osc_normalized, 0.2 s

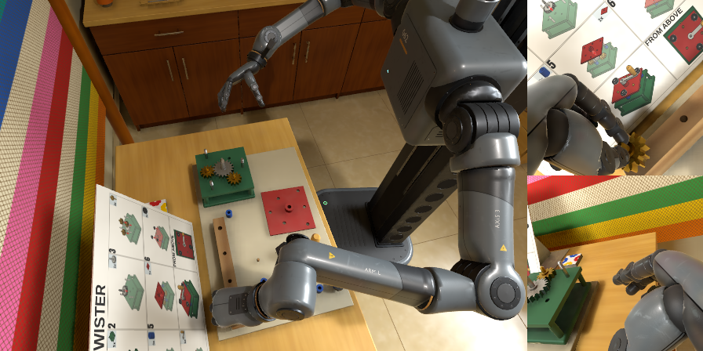R 526 -115 116, -9 80 -60, 100 9 -3, 96, tips 17 -13 122, 29 106 123, 6 107 125, -18 107 121. L 549 475 105, 0 0 -100, -100 0 0, 0, tips 16 -38 123, 24 -55 124, 6 -45 63, -14 -42 56. Base. Camera 508 615 827, -4 -55 -84, -100 4 2

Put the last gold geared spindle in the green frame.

[0.000, 0.000, 0.000, 0.000, 0.000, 0.000, -1.00, 0.000, 0.000, 0.000, 0.000, 0.000, 0.000, 0.000, 0.000, 0.000, 0.000, 0.000, 0.000, 0.001, 0.002, 0.078, 0.000, 0.000, 0.000, 0.99, 0.000, 0.000, 0.000, 0.000, 0.000, 0.000, 0.000, 0.000, 0.000, 0.000, 0.000, 0.000, 0.000, 0.000, 0.000]
